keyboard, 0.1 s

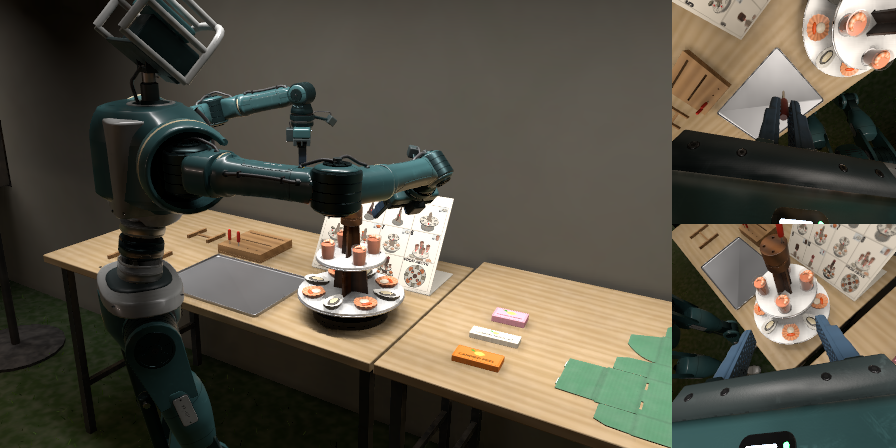R 133 434 1376, -33 65 69, 90 0 43, 75. L -94 418 1736, -1 100 0, 2 0 -100, 11. Base. Camera 1543, 0 32 95, 100 0 0

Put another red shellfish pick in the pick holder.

L> d12 r8 s15 e1 x2
